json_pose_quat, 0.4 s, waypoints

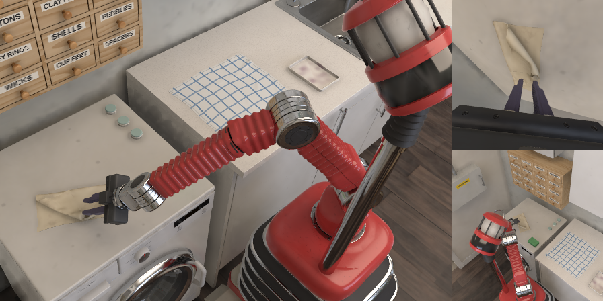R 508 588 912, 65 29 -70, -70 60 -40, 23. Camera -255 931 2120, 42 -50 -76, -69 -72 10
{"arm": {"position": [0.508, 0.588, 0.912], "rotation": [0.383, -0.448, 0.807, -0.032], "gripper": 0.023}}

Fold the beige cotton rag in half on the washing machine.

{"arm": {"position": [0.539, 0.590, 0.918], "rotation": [0.339, -0.251, 0.906, -0.023], "gripper": 0.026}}
